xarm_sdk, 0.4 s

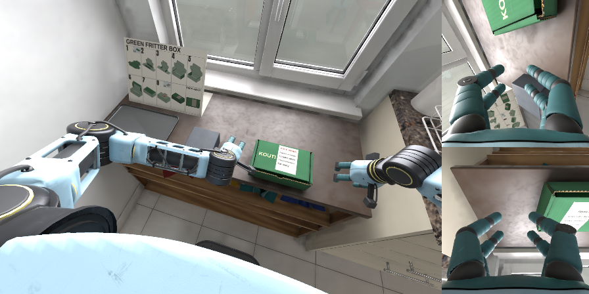R 468 -300 880, 34 0 -94, -1 100 0, 42, tips 18 -29 131, 19 29 131, -19 29 131, -19 -29 131. L 463 81 870, 71 1 -71, -69 25 -68, 34, tips 19 25 131, 19 -25 131, -19 -25 131, -19 25 131. Base. Head 17 56. Camera 121 20 1408, 53 16 -83, 29 -96 0
right.set_servo_cartesian([467.6, -299.6, 879.8, -179.8, 19.6, -179.5])
right.set_gripper_position(317)
right.move_thumb(18.4, -29.1, 130.7)
right.move_index(18.6, 28.8, 130.8)
right.move_middle(-18.6, 29.0, 131.0)
right.move_ring(-18.6, -29.2, 131.2)
left.set_servo_cartesian([463.1, 80.7, 870.0, -135.9, 10.4, -100.0])
left.set_gripper_position(260)
left.move_thumb(18.6, 25.2, 131.3)
left.move_index(18.6, -25.1, 131.2)
left.move_middle(-18.6, -25.0, 131.3)
left.move_ring(-18.6, 24.9, 131.4)
base.move(0.0, 0.0, 0.0)
head.move(17.1, 56.1)

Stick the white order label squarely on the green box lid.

finish()
